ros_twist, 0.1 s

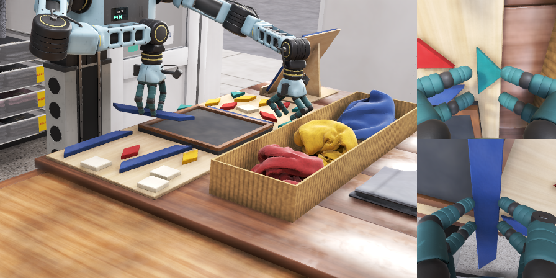R 330 -123 84, 0 -1 -100, 32 -95 0, 28, tips 19 -22 130, 19 22 131, -19 23 131, -19 -22 131. L 593 219 32, 1 0 -100, 100 -4 0, 29, tips 19 22 109, 19 -23 109, -19 -23 109, -19 23 109. Base. Camera 1428 -1368 594, -55 77 -34, 80 60 5

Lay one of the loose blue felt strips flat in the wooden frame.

right_twist: {linear: {x: -0.012, y: 0.191, z: -0.015}, angular: {x: -0.01, y: -0.02, z: 1.83}}
right_gripper: {position: 0.013}
right_thumb: {thumb_x: 0.000, thumb_y: 0.000, thumb_z: 0.000}
right_index: {index_x: 0.000, index_y: 0.000, index_z: 0.000}
right_middle: {middle_x: 0.000, middle_y: 0.000, middle_z: 0.000}
right_ring: {ring_x: 0.000, ring_y: 0.000, ring_z: 0.000}
left_twist: {linear: {x: 0.000, y: 0.000, z: 0.000}, angular: {x: 0.00, y: 0.00, z: 0.00}}
left_gripper: {position: 0.028}
left_thumb: {thumb_x: 0.000, thumb_y: 0.000, thumb_z: 0.000}
left_index: {index_x: 0.000, index_y: 0.000, index_z: 0.000}
left_middle: {middle_x: 0.000, middle_y: 0.000, middle_z: 0.000}
left_ring: {ring_x: 0.000, ring_y: 0.000, ring_z: 0.000}
cmd_vel: {linear: {x: 0.000, y: 0.000}, angular: {z: 0.00}}
